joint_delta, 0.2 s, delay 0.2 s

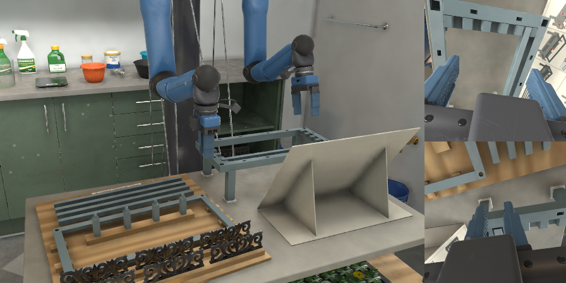R joints 3 5 107 1 -113 96, 454 -233 1013, -1 2 -100, -99 16 1, 24. L joints -6 -2 125 1 -108 86, 446 174 1073, 25 -5 -97, 95 -17 26, 94. Torso joints 845. Base. Camera 1412 -826 1492, -78 50 -37, 53 85 2

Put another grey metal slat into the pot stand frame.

R674479481494521315500 L499500500499500500500 B500500500
